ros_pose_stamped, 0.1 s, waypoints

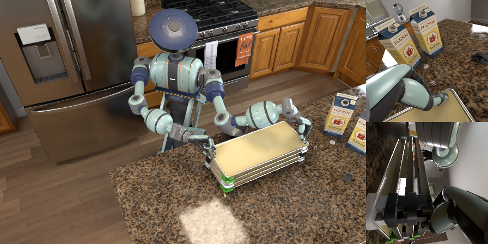R 580 390 110, 64 67 -39, -51 74 43, 0, tips 15 42 124, 17 53 125, 6 45 63, -10 43 56. L 311 770 105, 18 11 -98, 71 -70 6, 0, tips 51 -33 121, 21 -46 120, 5 -45 116, -13 -44 112. Camera 1495 622 1168, -69 -28 -67, -36 93 -2
right_pose: {position: {x: 0.5803, y: 0.3899, z: 0.1097}, orientation: {x: -0.133, y: 0.823, z: 0.333, w: 0.440}}
right_gripper: {position: 0.0000}
right_thumb: {thumb_x: 0.0152, thumb_y: 0.0421, thumb_z: 0.1240}
right_index: {index_x: 0.0172, index_y: 0.0529, index_z: 0.1250}
right_middle: {middle_x: 0.0062, middle_y: 0.0451, middle_z: 0.0631}
right_ring: {ring_x: -0.0103, ring_y: 0.0426, ring_z: 0.0560}
left_pose: {position: {x: 0.3113, y: 0.7696, z: 0.1051}, orientation: {x: -0.916, y: -0.387, z: -0.106, w: 0.014}}
left_gripper: {position: 0.0000}
left_thumb: {thumb_x: 0.0506, thumb_y: -0.0333, thumb_z: 0.1211}
left_index: {index_x: 0.0208, index_y: -0.0455, index_z: 0.1200}
left_middle: {middle_x: 0.0053, middle_y: -0.0449, middle_z: 0.1160}
left_ring: {ring_x: -0.0125, ring_y: -0.0443, ring_z: 0.1125}

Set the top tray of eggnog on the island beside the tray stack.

right_pose: {position: {x: 0.5812, y: 0.3883, z: 0.1102}, orientation: {x: -0.134, y: 0.824, z: 0.330, w: 0.440}}
right_thumb: {thumb_x: 0.0183, thumb_y: 0.0687, thumb_z: 0.1115}
right_index: {index_x: 0.0213, index_y: 0.0288, index_z: 0.1126}
right_middle: {middle_x: 0.0062, middle_y: 0.0450, middle_z: 0.0629}
right_ring: {ring_x: -0.0103, ring_y: 0.0421, ring_z: 0.0562}
left_pose: {position: {x: 0.3105, y: 0.7688, z: 0.1056}, orientation: {x: -0.914, y: -0.394, z: -0.094, w: 0.010}}
left_thumb: {thumb_x: 0.0552, thumb_y: -0.0418, thumb_z: 0.1160}
left_index: {index_x: 0.0204, index_y: -0.0420, index_z: 0.1183}
left_middle: {middle_x: 0.0048, middle_y: -0.0442, middle_z: 0.1163}
left_ring: {ring_x: -0.0114, ring_y: -0.0419, ring_z: 0.1125}
